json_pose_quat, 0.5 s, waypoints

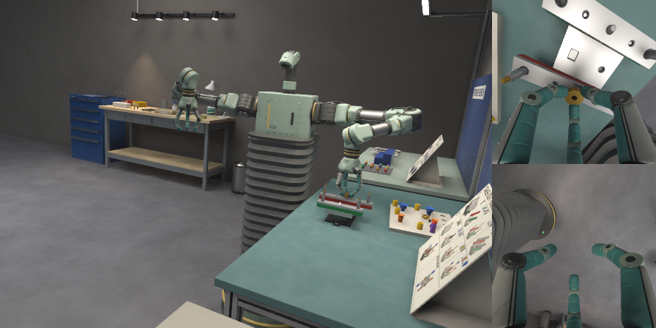R 283 -420 270, 0 0 -100, 1 -100 0, 63, tips 0 -39 147, 34 20 147, -34 20 147. L 352 365 100, 0 1 -100, 77 -64 0, 23, tips 0 20 145, 17 -9 145, -17 -9 145. Base. Camera 1818 453 513, -92 -33 -23, -36 93 7
{"right": {"position": [0.283, -0.420, 0.270], "rotation": [0.000, -1.000, -0.005, 0.001], "gripper": 0.063, "thumb": [0.000, -0.039, 0.147], "index": [0.034, 0.020, 0.147], "middle": [-0.034, 0.020, 0.147]}, "left": {"position": [0.352, 0.365, 0.100], "rotation": [0.003, -0.906, -0.423, -0.002], "gripper": 0.023, "thumb": [0.000, 0.020, 0.145], "index": [0.017, -0.009, 0.145], "middle": [-0.017, -0.009, 0.145]}, "base": [0.000, 0.000, 0.000]}

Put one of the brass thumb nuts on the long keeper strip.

{"right": {"rotation": [0.001, -1.000, -0.005, 0.001], "gripper": 0.062, "thumb": [0.000, -0.040, 0.147], "middle": [-0.034, 0.019, 0.147]}, "left": {"position": [0.352, 0.364, 0.099], "rotation": [-0.001, -0.981, 0.195, 0.000], "gripper": 0.008, "thumb": [0.000, 0.001, 0.136], "index": [-0.005, 0.006, 0.131], "middle": [0.004, 0.005, 0.132]}}
